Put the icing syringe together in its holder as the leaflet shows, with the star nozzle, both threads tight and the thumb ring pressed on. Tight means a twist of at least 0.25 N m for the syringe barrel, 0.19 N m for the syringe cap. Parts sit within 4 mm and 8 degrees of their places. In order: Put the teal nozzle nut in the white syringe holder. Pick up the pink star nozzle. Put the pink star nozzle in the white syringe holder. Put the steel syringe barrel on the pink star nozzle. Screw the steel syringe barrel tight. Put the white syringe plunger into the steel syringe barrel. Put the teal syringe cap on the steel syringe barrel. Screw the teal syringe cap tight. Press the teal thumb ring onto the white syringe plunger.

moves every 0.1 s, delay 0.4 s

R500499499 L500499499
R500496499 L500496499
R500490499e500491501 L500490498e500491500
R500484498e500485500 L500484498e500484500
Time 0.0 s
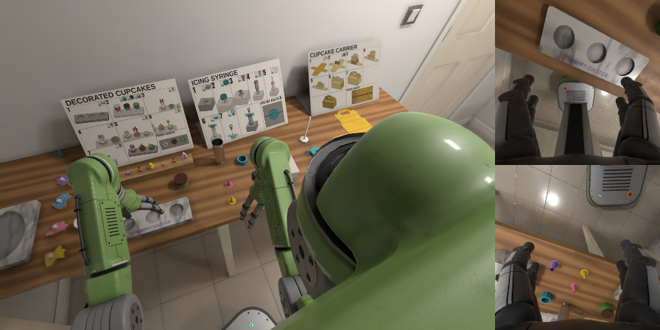C552 R513668341500600500427500432126t518426647i518574647m482574647r482426647e529631270 L415668327501600499574500567126t518574647i518426647m482426647r482574647e439628257

R500483498e500483500 L500482498e500482500
R501489498e500489500 L500489498e500488500
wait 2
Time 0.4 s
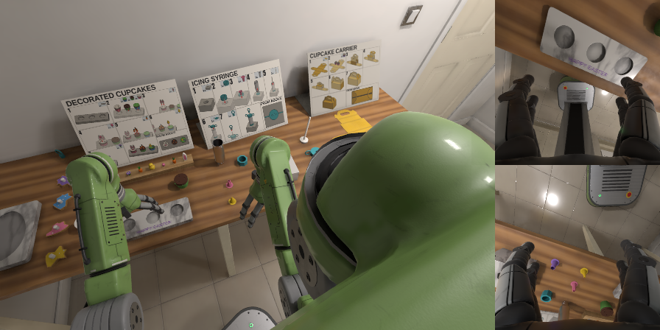C552 R513667341500600500427500432126t518426647i518574647m482574647r482426647e529631271 L415668327501600499574500567126t518574647i518426647m482426647r482574647e439628257

hold
hold
hold
B500498499
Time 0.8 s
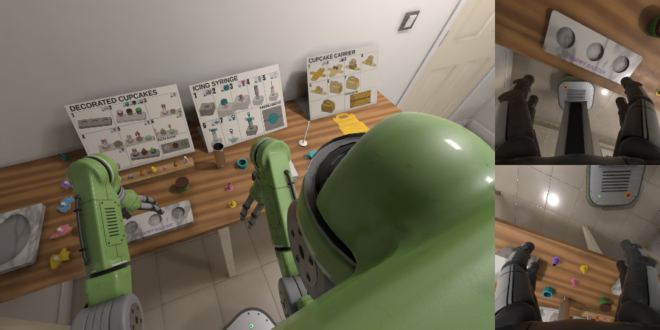C552 R513668341500600500427500432126t518426647i518574647m482574647r482426647e529630271 L414668327501600499574500567126t518574647i518426647m482426647r482574647e438627258

B501494497
L501499499 B501486493
B501478489
B502471486
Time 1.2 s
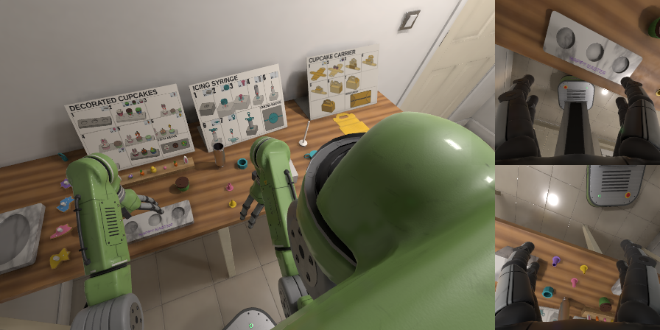C552 R513668341500600500427500432126t518426647i518574647m482574647r482426647e529630270 L414668327501600499574500567126t518574647i518426647m482426647r482574647e439627257

B503464482
B503458479
B503453476
B503448474
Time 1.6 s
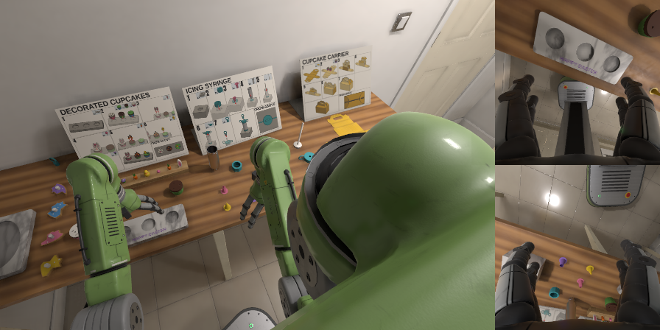C551 R514667342501600500427500432126t518426647i518574647m482574647r482426647e530630271 L415668328502600499574499567126t518574647i518426647m482426647r482574647e439627257

B503444472
B503441471
B503438469
B503436468
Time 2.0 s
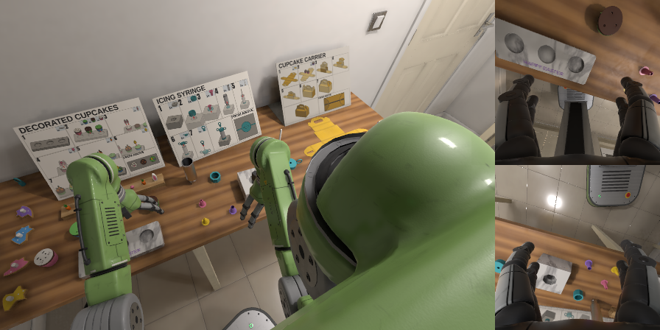C552 R514668341500600500427500432126t518426647i518574647m482574647r482426647e528630269 L415668327501600499574500567126t518574647i518426647m482426647r482574647e437627255

B504435468
B504437469
B503438469
B503441470
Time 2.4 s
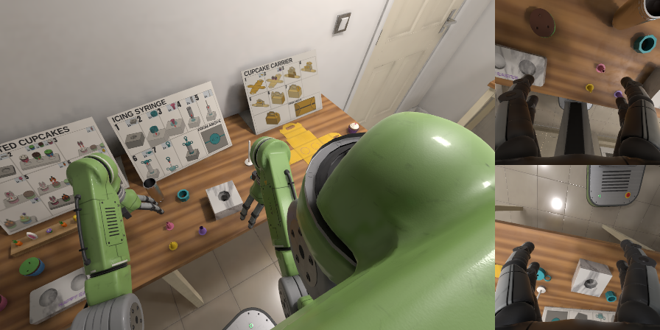C552 R514668341500600500427500432126t518426647i518574647m482574647r482426647e527630268 L415668327501600499574500567126t518574647i518426647m482426647r482574647e436627254

R499498497 B503443471
B503447474
B503453477
B503458479
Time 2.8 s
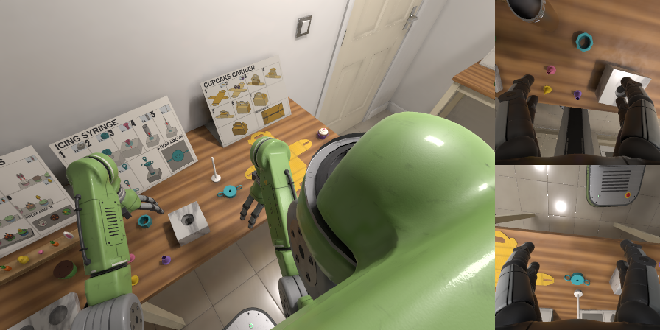C552 R513668341500600499427500432126t518426647i518574647m482574647r482426647e527630267 L415668327501600499574500567126t518574647i518426647m482426647r482574647e436627253

B503464482
B502471485
B501479489
B501486493
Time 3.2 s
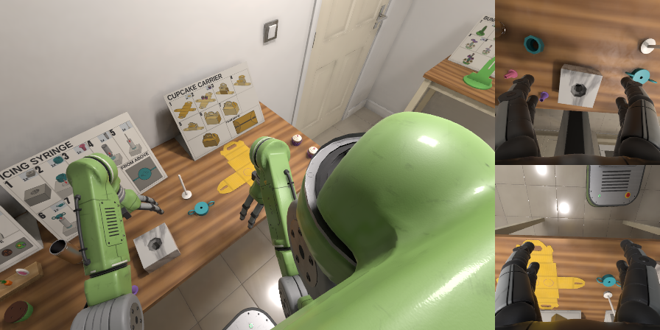C552 R513668341500600499427499432126t518426647i518574647m482574647r482426647e527630268 L414668327501600499574500567126t518574647i518426647m482426647r482574647e436627254

B501493497
hold
hold
hold
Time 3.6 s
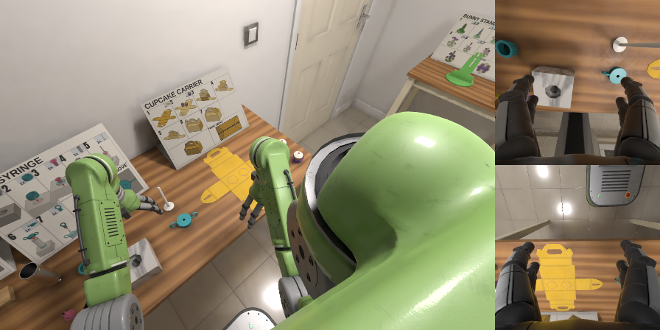C552 R513668341500600499427499432126t518426647i518574647m482574647r482426647e529630269 L414668326501600499574500567126t518574647i518426647m482426647r482574647e438627256

hold
hold
hold
hold
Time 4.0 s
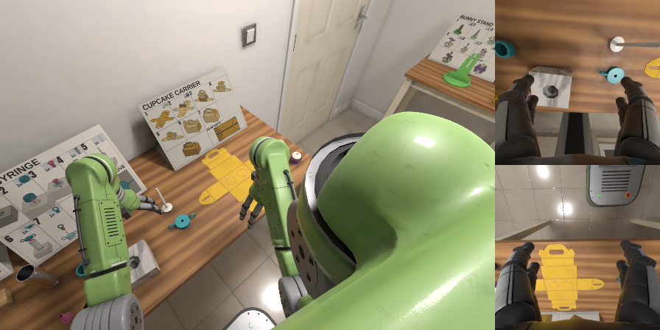C552 R513668341500600500427500432126t518426647i518574647m482574647r482426647e530630271 L414668327501600499574500567126t518574647i518426647m482426647r482574647e439627257

hold
hold
L497500497500493500500t500495500i500505500m500505500r500495500
L495501495500484500500t500490500i500510500m500510500r500490500
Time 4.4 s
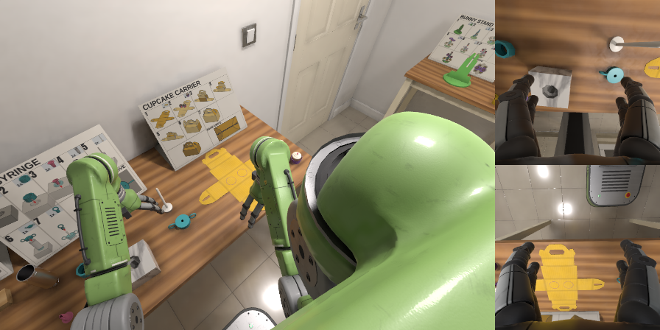C552 R513668341500600500427500432126t518426647i518574647m482574647r482426647e529630270 L415668327501600499574500567126t518574647i518426647m482426647r482574647e439627257

L491502493500474500500t500489500i500512500m500512500r500488500
L488503490500466500500t500490500i500511500m500511500r500489500
L485503489500460500500t500493500i500511500m500511500r500489500
L484504488500456500500t500495500i500511500m500511500r500489500
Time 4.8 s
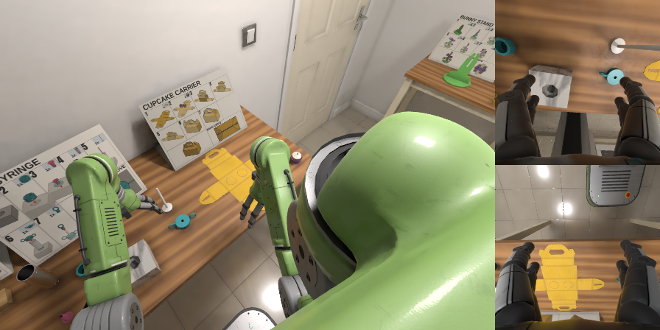C552 R513668341500600500427500432126t518426647i518574647m482574647r482426647e529630271 L414668327501600499572500570126t518572647i518428647m482428647r482572647e439627257

L484504489500455500500t500495500i500511500m500511500r500489500
L485504489500454500500t500494500i500511500m500511500r500489500
L484503489500454500500t500492500i500511500m500511500r500489500
L483503488500454501500t500491500i500505500m500505500r500495500
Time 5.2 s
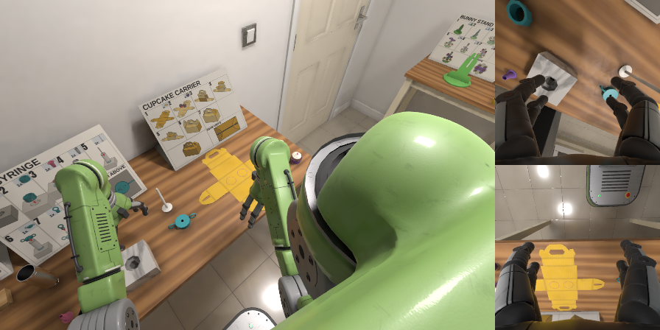C552 R513668341500600500427500432126t518426647i518574647m482574647r482426647e529630271 L408670323502600499525500597097t518558647i518444647m482444647r482556647e437629255

L483503488500455501500t500491500i500505500m500505500r500495500
L483504488500455500500t500491500i500504500m500504500r500496500
L483504488500455500500t500500499i500506499m500506499r500494499
L483505488500454500500t500488498i500523495m500523495r500477495
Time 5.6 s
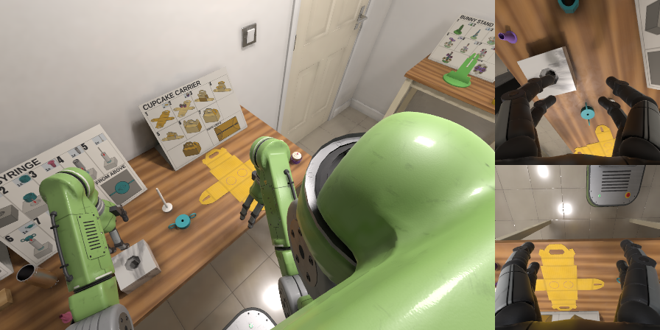C552 R513668341500600500427500432126t518426647i518574647m482574647r482426647e529630271 L403671319502600501468500595079t518551647i518456647m482456647r482544647e434630253

L483504489500454500500t500497500i500499500m500499500r500501500
L484503489500455500500i500494501m500494501r500506501
L484503489500455500500
L484502488500454500500t500501500
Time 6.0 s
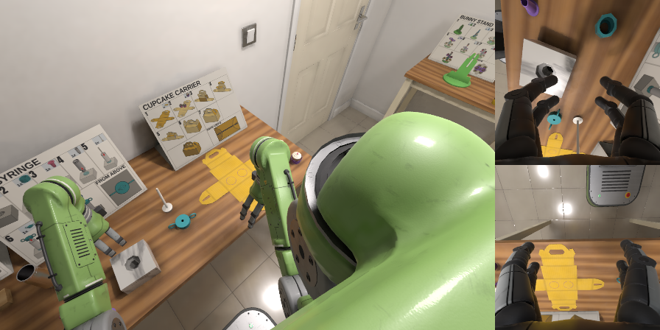C552 R513668341500600500427500432126t518426647i518574647m482574647r482426647e529630271 L395673314501600502413500548062t518542646i518464646m482464646r482536646e432632250

L483503488500454500500
L483504489500455500500
L483505490500454500500
L483504490500454500500
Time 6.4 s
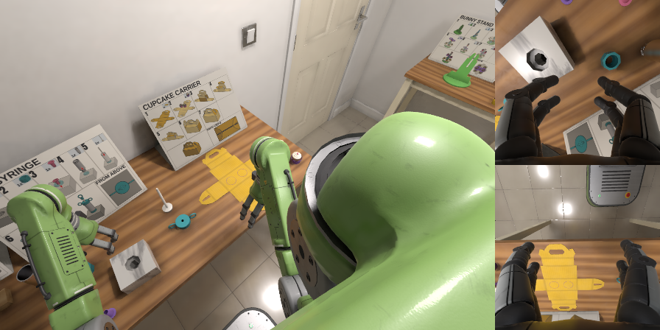C552 R513668341500600500427500432126t518426647i518574647m482574647r482426647e529630271 L388675310500600502401500485059t518538647i518463646m482463646r482537646e429632248

L484503489500455500500
L485503488500455500500
L485505489500457500500
L485509491500462500500
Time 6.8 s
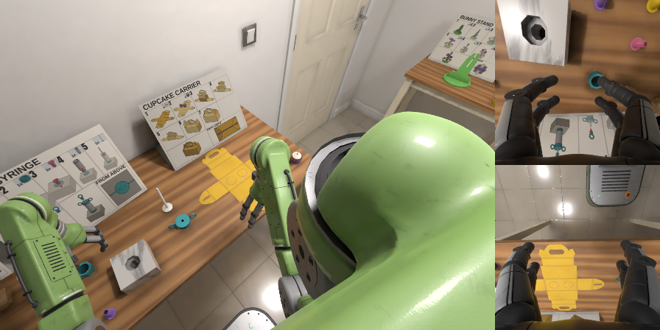C552 R513668341500600500427500432126t518426647i518574647m482574647r482426647e529630271 L381677306499600501432500427060t518538647i518463646m482463646r482538646e427632247

L485521494500474500500
L486531496500488500500
L488530497
L492522498
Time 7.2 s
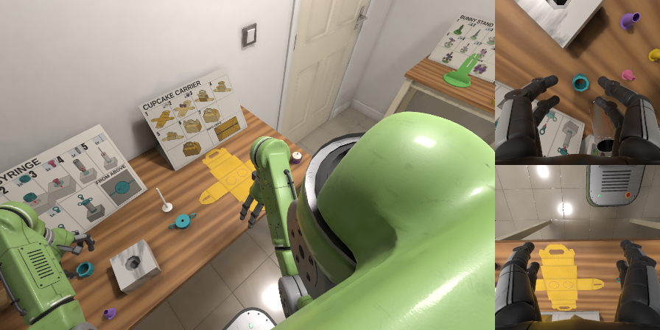C552 R513668341500600500427500432126t518426647i518574647m482574647r482426647e529630271 L374679302499600500488500401060t518538647i518462646m482462646r482538646e424632245

L497511498501500501500
L500503499
hold
hold
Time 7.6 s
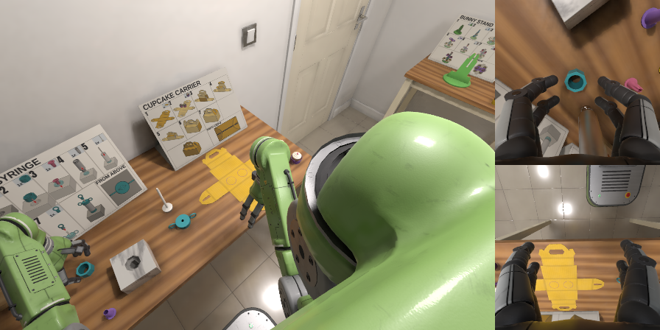C552 R513668341500600500427500432126t518426647i518574647m482574647r482426647e530630271 L369691300500600500505500400060t518538647i518462646m482462646r482538646e421631245

hold
hold
hold
hold
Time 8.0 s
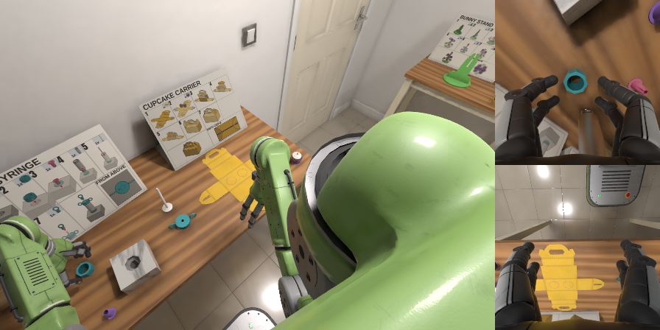C552 R513668341500600500427500432126t518426647i518574647m482574647r482426647e529630271 L368693300499600500505500400060t518538647i518462646m482462646r482538646e421631244

L501498498
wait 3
L501500499500496500500t500497500i500503500m500503500r500497500
L501501500500490500500t500498500
L502503501500484500500t500492499i500511499m500511499r500489499
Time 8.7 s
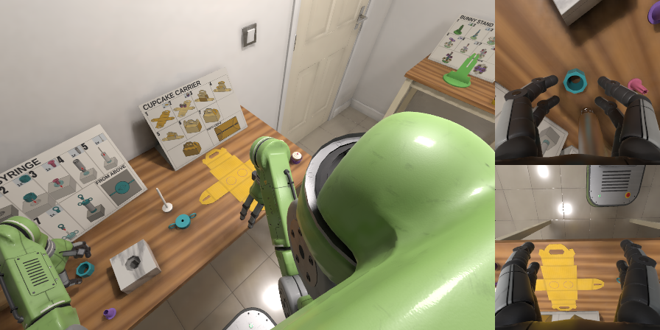C552 R513668341500600500427500432126t518426647i518574647m482574647r482426647e530630271 L368692300499600500505500400060t518538647i518462646m482462646r482538646e421631244

L503504501500481500500t500497500i500503500m500503500r500497500
L504507501500482500500t500493499i500509499m500509499r500491499
L503510501500486500500t500501501i500497501m500497501r500503501
L502512500500492500500
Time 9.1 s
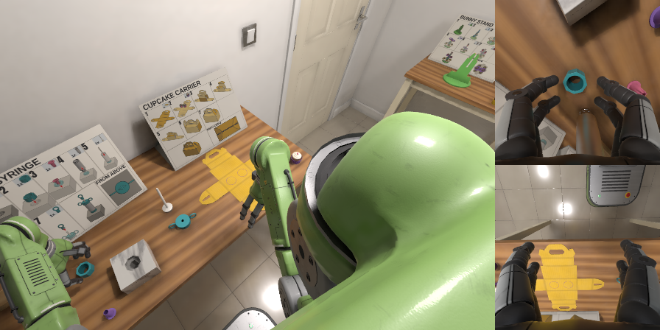C552 R513668341500600500427500432126t518426647i518574647m482574647r482426647e530630271 L368693300499600500512500401056t518536647i518464646m482464646r482536646e421631244

L501512498
L501507498t500501500
Lt500496500i500504500m500504500r500496500
L500500499t500491500i500510500m500510500r500490500
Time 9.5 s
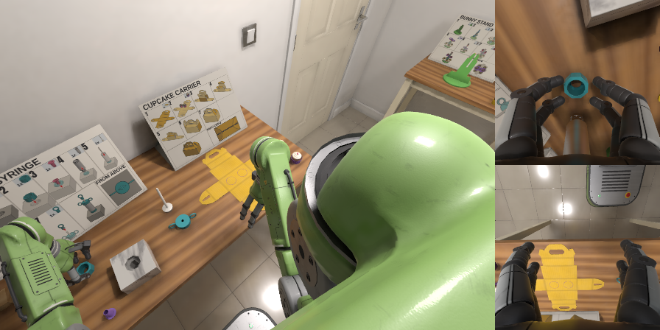C552 R513668341500600500427500432126t518426647i518574647m482574647r482426647e529630271 L369696301499600499536500407043t518530646i518471646m482471646r482529646e422631245

L500501499t500487500i500513500m500513500r500487500
Lt500487500i500513500m500513500r500487500
Lt500497499i500504499m500504499r500496499
Lt500493497i500511496m500512496r500489496
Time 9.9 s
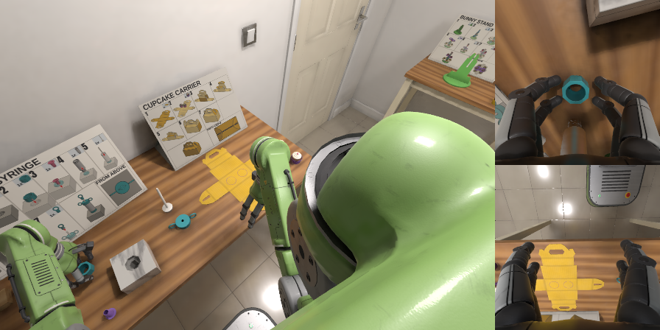C552 R513668341500600500427500432126t518426647i518574647m482574647r482426647e530630271 L369699301499600499538500407048t518532647i518468647m482468647r482532647e422631244

Lt500486494i500520491m500521491r500480491
Lt500483493i500524489m500525489r500475489
Li500523490
L501498499i500522491
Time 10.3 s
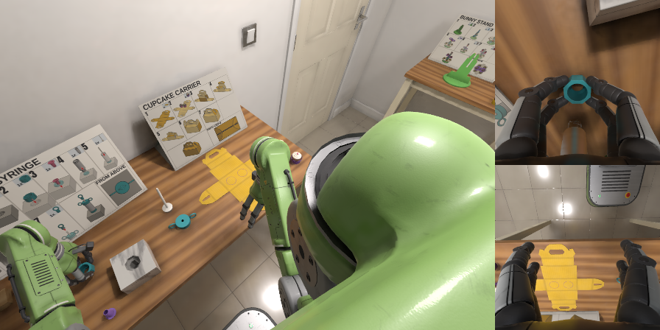C552 R513668341500600500427500432126t518426647i518574647m482574647r482426647e529630271 L369700301499600499538500407026t518520647i518479648m482478648r482521647e421631245

L501491499m500522491
L501482499
L501470500
L502461501500501500500
